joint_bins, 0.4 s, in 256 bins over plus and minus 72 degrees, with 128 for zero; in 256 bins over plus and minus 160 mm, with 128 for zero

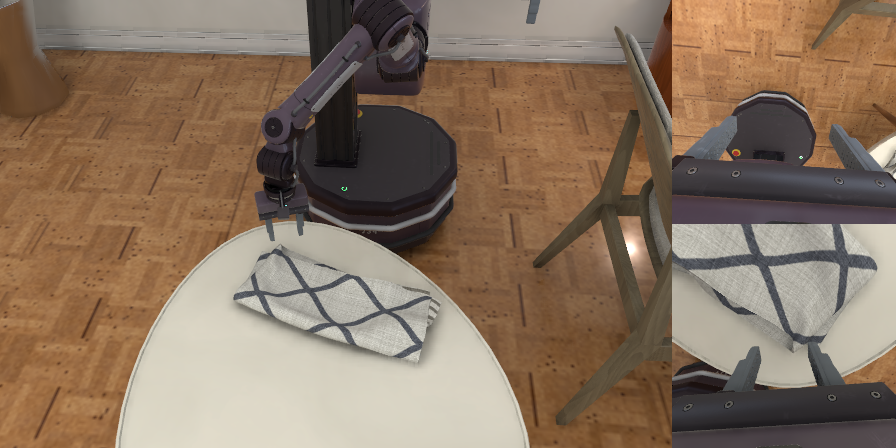R joints 5 138 -139 109 32 32 -40, -171 -560 461, 0 0 -100, -94 -34 0, 55. L joints 168 -2 -124 90 -49 79 -172, 372 -49 765, 0 0 -100, 0 -100 0, 110. Torso joints 215. Camera 86 -1522 1489, -10 69 -71, 99 11 -3

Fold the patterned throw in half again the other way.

130 127 130 127 120 128 147 122 128 128 128 128 128 128 128 255 128
